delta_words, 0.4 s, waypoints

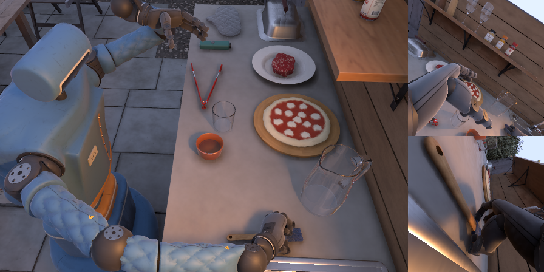R 227 835 337, 67 74 4, 10 -14 98, 17, tips 16 23 107, 26 69 109, 6 44 65, -13 41 58. L -49 502 795, 56 34 -76, -80 0 -60, 96, tips 17 13 122, 29 -106 124, 6 -107 125, -18 -107 121. Camera 840, 0 77 64, 100 0 0

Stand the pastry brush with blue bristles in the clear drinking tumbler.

R left 23 up 43 away 13 cw 3 tipright 2 close 14t502504499i500494498m500501498r500501499 L right 0 tipaway 0
